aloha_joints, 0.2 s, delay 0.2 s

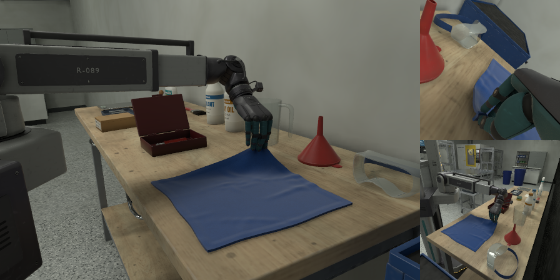R joints 40 86 118 -42 -90 97, 423 -487 62, -7 -7 -100, -71 -70 9, 0, tips 16 36 123, 22 52 120, 4 50 124, -13 47 120, -28 50 106. Torso joints 697. Camera -396 -612 311, 91 30 -27, 30 -95 -4
[0.701, 1.495, 0.118, -0.737, -1.579, 1.692, 0.00, 0.016, 0.036, 0.123, 0.022, 0.052, 0.120, 0.004, 0.050, 0.124, -0.013, 0.047, 0.120, -0.028, 0.050, 0.106, 0.697]

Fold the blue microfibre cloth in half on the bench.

[0.851, 1.582, 0.117, -0.562, -1.549, 1.520, 0.00, 0.023, 0.083, 0.091, 0.019, 0.028, 0.107, 0.006, 0.033, 0.114, -0.013, 0.047, 0.120, -0.028, 0.050, 0.106, 0.697]
